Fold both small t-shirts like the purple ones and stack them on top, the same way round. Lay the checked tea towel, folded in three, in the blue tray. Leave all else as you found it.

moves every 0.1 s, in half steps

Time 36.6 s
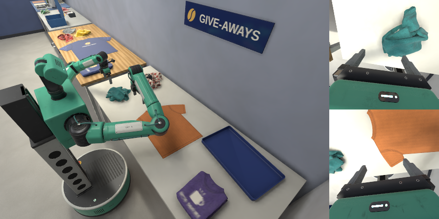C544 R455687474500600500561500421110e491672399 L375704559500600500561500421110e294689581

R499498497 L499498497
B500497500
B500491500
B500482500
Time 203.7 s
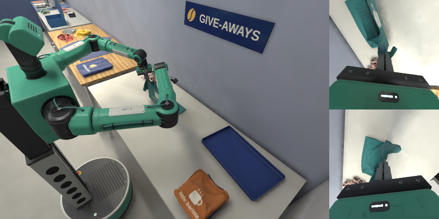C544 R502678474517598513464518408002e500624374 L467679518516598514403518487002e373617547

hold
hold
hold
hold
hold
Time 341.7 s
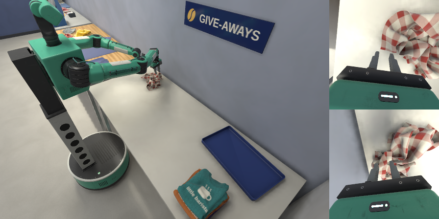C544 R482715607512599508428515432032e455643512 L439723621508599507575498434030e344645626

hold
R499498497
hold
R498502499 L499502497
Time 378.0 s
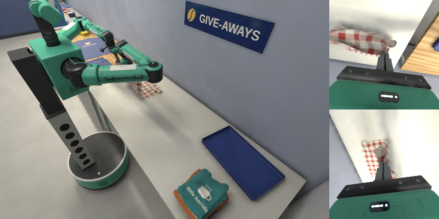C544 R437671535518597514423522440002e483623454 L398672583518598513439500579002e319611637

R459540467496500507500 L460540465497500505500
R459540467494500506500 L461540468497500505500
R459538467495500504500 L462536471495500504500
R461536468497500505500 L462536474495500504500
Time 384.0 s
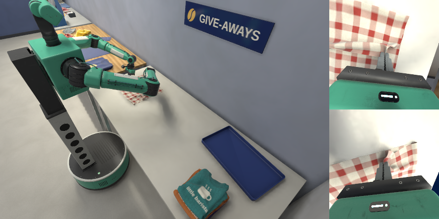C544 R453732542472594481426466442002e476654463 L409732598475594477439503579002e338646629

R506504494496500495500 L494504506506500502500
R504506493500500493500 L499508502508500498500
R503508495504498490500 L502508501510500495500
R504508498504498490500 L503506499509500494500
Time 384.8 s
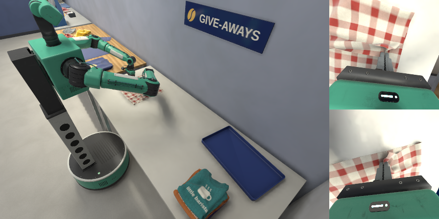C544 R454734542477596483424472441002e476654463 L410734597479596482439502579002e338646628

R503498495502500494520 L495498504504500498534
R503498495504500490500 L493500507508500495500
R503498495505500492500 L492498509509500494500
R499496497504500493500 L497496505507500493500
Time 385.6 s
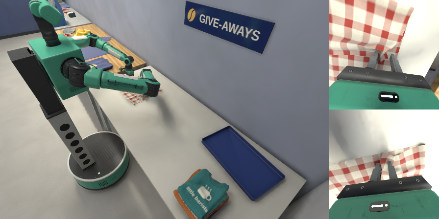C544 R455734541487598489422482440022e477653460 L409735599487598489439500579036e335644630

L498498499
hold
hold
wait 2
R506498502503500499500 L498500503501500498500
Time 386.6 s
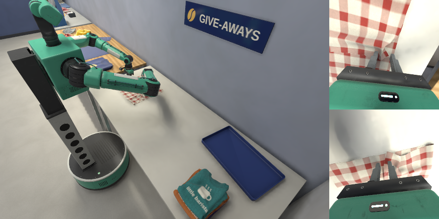C544 R460735544490599492422487439022e477653460 L410735604491599492439501579036e333644631

R529492518508500491500 L512488529507488493500
R527478517508500491500 L517474530508478491500
R526464514508500491500 L521462530509470489500
R524460515506500490500 L523460524510466492500
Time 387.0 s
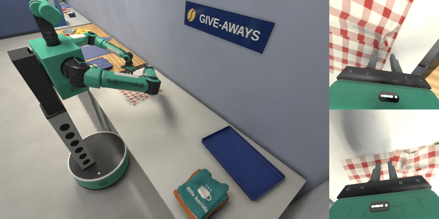C544 R466729548497600497421496439022e478649460 L414729611498600497425500567036e331641633

R523462517505500492500 L523466520508464495500
R520470517503500495500 L524474518505462496500
R521478516501502498500 L525478521501462498500
R520482517 L520480520500462500500e518496495
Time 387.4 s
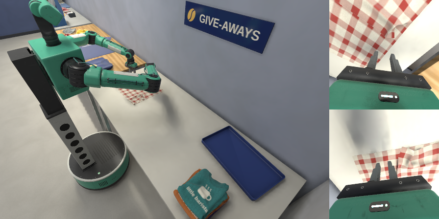C544 R471724552500600499420500439022e479646462 L420724615500600500410500543036e332639632

R521482516 L519482519500462500500e518494495
R520482513 L519484519500464500500e518494495
R521484511 L520484517500462500500
R520486513 L521486516500462500500
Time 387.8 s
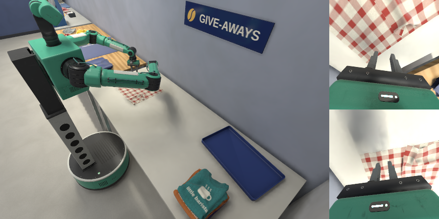C544 R476721555500600499420499439022e479645464 L424721619500600499401500515036e335638632

R521488516501502498500 L521488516501462498500
R519490515 L520492517501462498500
R520492513 L521494518500462500500
R522496514 L523496517500464500500
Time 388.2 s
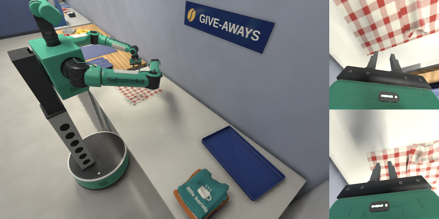C544 R480719559500600499420500440022e478644467 L429719624500600500401500487036e339638630

R522500514500502500500 L523498517500464500500
R520502513 L521502516500462500500e530504486
R519504512 L523504517500462500500
R519506512 L523506517501462498500
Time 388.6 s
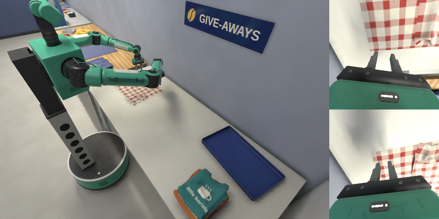C544 R485720562500600499419500441022e477644471 L435720627500600499408500460036e344639628

R517508514500502500500 L521510516500464500500
R514508511 L517510514500470500500
R510508506 L513506509501478498500
L505502503
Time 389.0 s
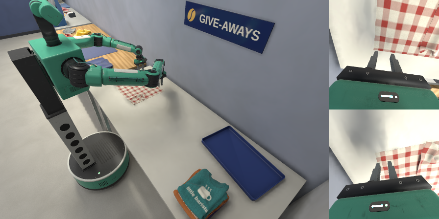C544 R488722564500600499419499442022e476645474 L438723630501600500419500442036e348641625

L500500500502498501500
L498498499
L498498499500500500500
R499500497500500500520 L498498499500500500506
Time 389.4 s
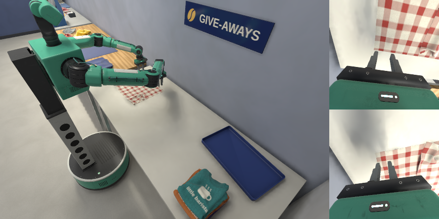C544 R488722564500600499419500441022e476645474 L438723630500600500419500442036e349641624

R501506498 L499506502
R501514498 L499514502
R501524498 L499524502
R501532498 L502530501
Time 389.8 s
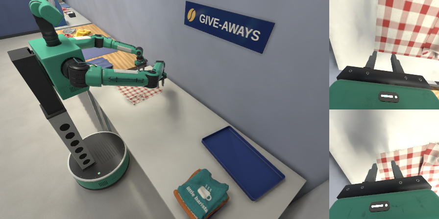C544 R489727564500600499419499441042e476647474 L439727631500600500419500442042e349643624

R500536496 L504534500
R502534497 L503534502
R502526497 L502526501e515514484
R502518497 L501516503e513508487
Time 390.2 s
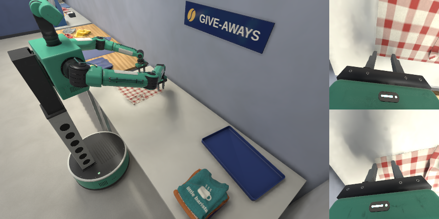C544 R490734563500600499419499441042e474650476 L440734632500600500419500442042e352647621

R501508498 L499508502e511506490
L498502499
R498498499
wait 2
R497500498 L498500499
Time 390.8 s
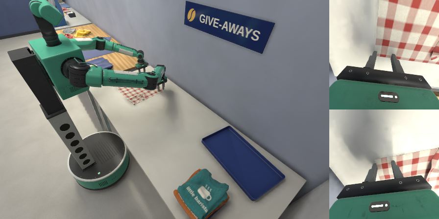C544 R490735563500600499419499441042e474651476 L440735632500600500419500442042e353648620

R497502498 L498502499
R497506498 L497506498
R497510498 L498508499
R497512498 L497510501
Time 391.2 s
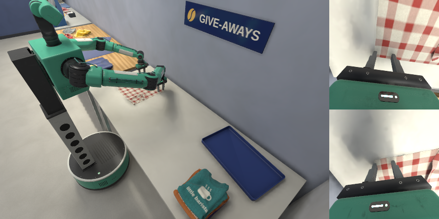C544 R490736563500600499419499441042e474652476 L440736632500600500419500442042e353649620

R497510498 L497510501
R498508496 L498508499
R498506496 L498506499
R498506496
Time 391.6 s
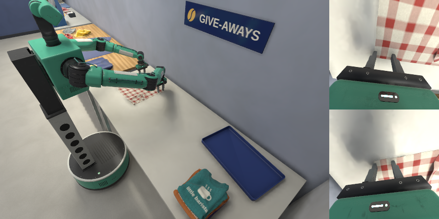C544 R489738563500600499419500441042e473653476 L440737632500600500419500442042e353650619

R498506496500500500500
hold
hold
R498506499500500500492 L498506499500500500492
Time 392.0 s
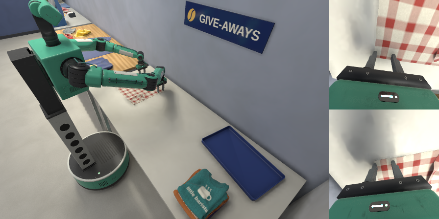C544 R489738563500600500419500441042e473653476 L440737632500600500419500442042e354650619

hold
R498506496500500500492
L497506498500500500492
R499506497500500500492
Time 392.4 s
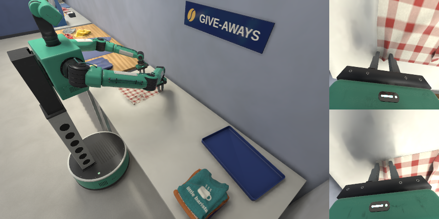C544 R489738563500600500419500441028e473653476 L440737632500600500419500442027e354650619

L497506498500500500492
R499506497500500500492
L498506499500500500492
R499506497500500500495
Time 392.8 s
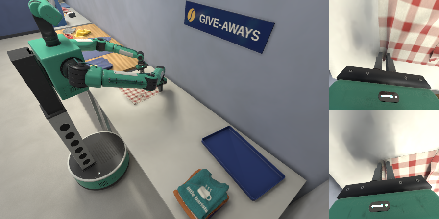C544 R489738563500600500419500441012e473653476 L440737632501600500419500442011e353650619

L497506498500500500496
R499506497500500500497
L497506501500500500497
hold
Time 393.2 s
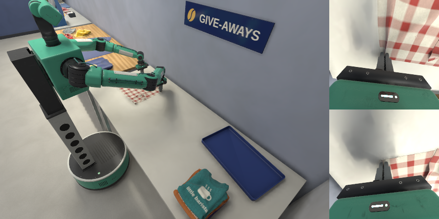C544 R489738563500600500419500441002e473653475 L440737632501600500419501442002e353650619

hold
R499506497498500499497
hold
hold
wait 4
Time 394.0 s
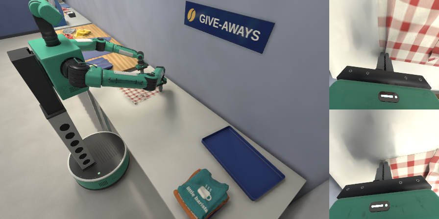C544 R489738563501600500419500441002e473653476 L440737632501600500419501442002e353650619

R497494498 L497494498
R497480498 L493480496
R492460497 L492460495501500498500
R484444495504500498500 L487444491502500497500
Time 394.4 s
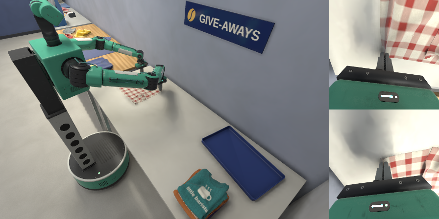C544 R489732563501600500419501441002e475651474 L439732631501600501419502442002e351647622

R481440488505500496500 L480440487502500497500e473466523
R479444482503500495500 L476442482503500495500e469464526
R476450478503500495500 L475446479504500493500
R475454477504500493500 L475450479504500493500
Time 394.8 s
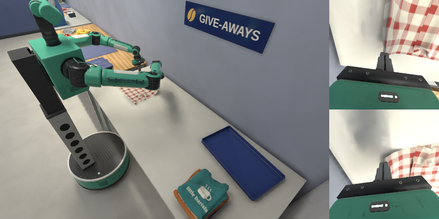C544 R484721559505600503419506441002e478645467 L434720628506600504419507442002e343639628

R470456473506500494500 L472452477504500493500
R464456470507500493500 L467456474506500494500
R460464470505500492500 L462462471507500493500
R459470471504500493500 L459472471505500492500
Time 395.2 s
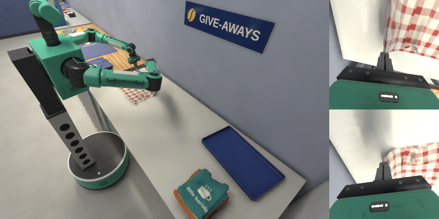C544 R476713553511599508420514442002e481641458 L427712622512599509419514442002e333634633

R456474469504500493500 L457480470504500493500
R455478466505500492500 L456482469504500493500e464486512
R453484465507500493500e503490476 L455486466507500493500
R455490466507500493500 L453490465507500493500
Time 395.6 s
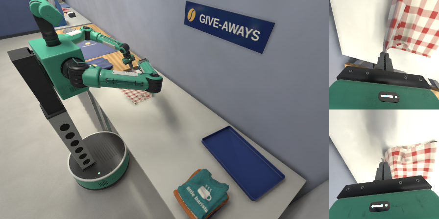C544 R467708546517598513421521443002e482639451 L418708616517598513421522443002e324631636

R455498466504500493500 L454498464504500493500
R452506467504500493500 L456504465504500493500
R455512466507500493500 L456510465505500492500
R458516466507500493500 L454516464505500492500
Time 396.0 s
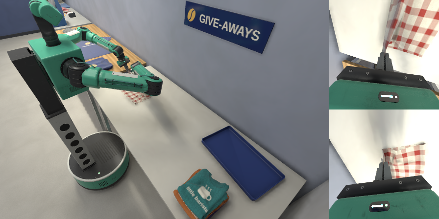C544 R457710539522596517422528444002e482640446 L408710608523596517422528444002e316632637

R459520467505500492500 L457520463507500493500
R460524470505500492500 L459524467506500494500
R463530472505500492500 L461530468504500493500
R463536472504500493500 L463532472505500492500e482520498
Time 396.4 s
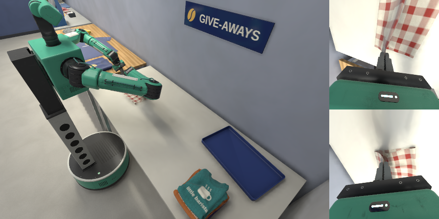C544 R449716533528594521424535445002e480645444 L400716601528594521424535445002e310637638

R464540475507500493500 L465540473507500493500
R469544478507500493500 L470542476507500493500
R472548480504500493500 L474546478504500493500
R476548482503500495500 L474546481503500495500
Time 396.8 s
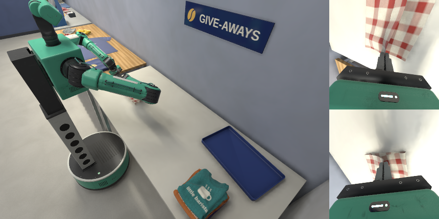C544 R443726528532592524426540446002e478652443 L394725596532591525426541447002e307643637

R481538488e493522503 L478540486502500497500
R487528491504500498500e495514504 L485526490502500497500
L492514495
R498504496
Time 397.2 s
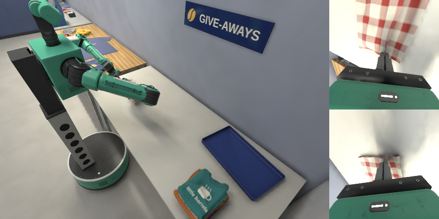C544 R440732527533591526426542447002e477656443 L391731595534591526426542447002e305647636

hold
hold
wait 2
L501498498
hold
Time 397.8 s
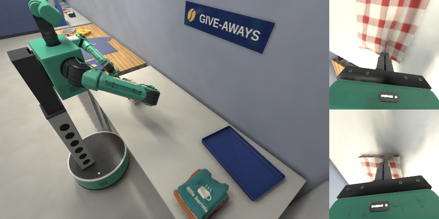C544 R441732527533591526426542447002e477656442 L391731595534591526426542447002e305648636

hold
L500498500
hold
R498498499
R498498499500500500540 L498498499500500500540
R498496499499500502540 L498498499500500500540
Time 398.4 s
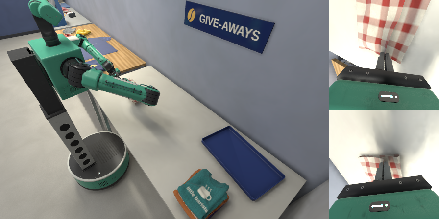C544 R440732527533591526426542447005e477656443 L391731595534591526426542447013e306647636

R499496497499500502540 L498498499499500502540
R498494496497500501532 L498498499498500503523
R498494496496500502500 L498496496498500503500
R498494496498500503500 L498496496498500503500
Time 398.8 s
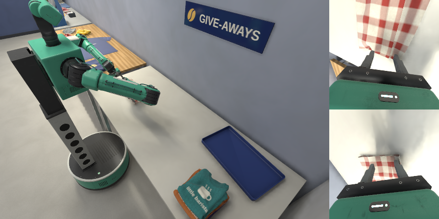C544 R440731527532592524426540446058e477655443 L391730595532592524426540447058e306647636

R498496496498500503500 L498496496498500503500
R497496498498500503500
R498496499 L498498499499500502500
hold
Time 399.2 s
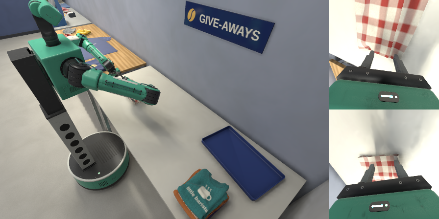C544 R440730526530593523425537446058e478654442 L391730595530592523425538446058e306646636

hold
R501484503497500505503 L501484498497500505503
R502470508491500511500 L507472500491500511500
R508466517488500516495 L518468505488500516500e527466506
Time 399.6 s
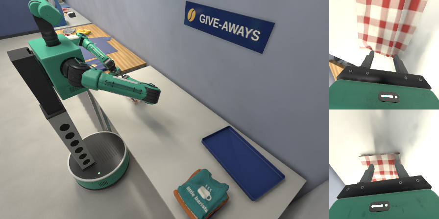C544 R441727527526594520423533445061e478652443 L392727595526594520423533445058e308644636

R514468526485500519500 L527470506485500519500e540464504
R524474537485500519500 L541476510485500519503
R531482541486500517500 L548484514486500517495
R534490543489500514500 L554488516488500516500
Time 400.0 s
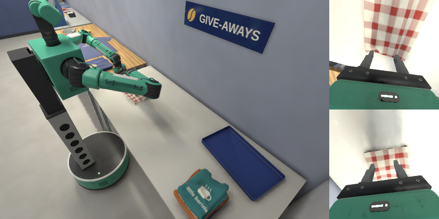C544 R446722535513599509420516442056e480647449 L400723597513599510420516442056e317638636

R533494545489500514500 L557490515489500514500
R530506545490500512500 L555500514490500512500
R527516543492500512500 L549514512491500511500
R522520533495500508500 L537520509493500507500
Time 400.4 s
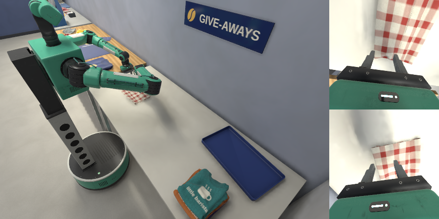C544 R453723545503600502419503441056e479647457 L412723601503600502419503442056e329639633

R516518520497500505500 L525518506497500505500
R506510506 L511510502
R500502500500500500500
hold
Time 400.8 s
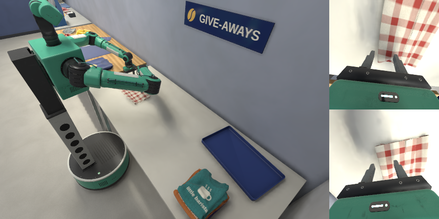C544 R455726547500600500419500441056e479648460 L416726602500600500419500442056e333641632

L498500499
R498500499500500500492 L498502499500500500492
R501504498499500502500 L500506500499500502500
R501510498498500503500 L500512500
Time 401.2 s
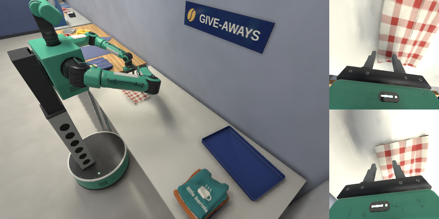C544 R455727547500600500419499441048e478648460 L416727602500600500419500442048e333641632

R501518498496500502500 L500518500496500502500
R498524499495500504500 L500522500495500504500
R498522499497500505500 L498522499497500505500
R500518496498500503500 L497520498497500505500e514508493
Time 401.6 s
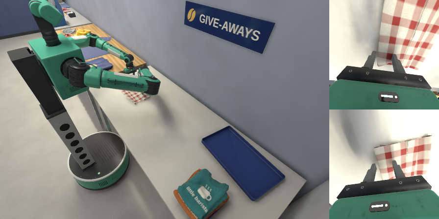C544 R455731547496600497419495441048e477651462 L416732602497600497419496442048e335644630

R500516496499500502500 L498518499
R498518499 L500514500
R497516501 L500512500
R498512499 L500512500
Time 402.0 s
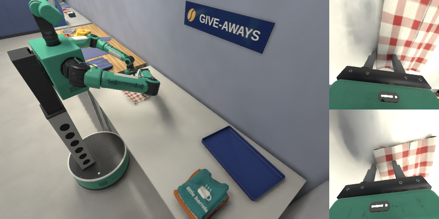C544 R455735547495600496419494441048e477653462 L416735602496600496419494442048e336646629

R498510499 L498512499
R498510499 L498510499
R498508499 L498506499
hold
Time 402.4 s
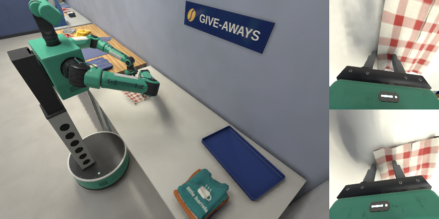C544 R455738547495600496419494442048e476654462 L416737602496600496419494442048e336647629

R498502499
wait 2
R498502499500500500492 L497502501500500500492
hold
R498502499500500500492 L498502499500500500492
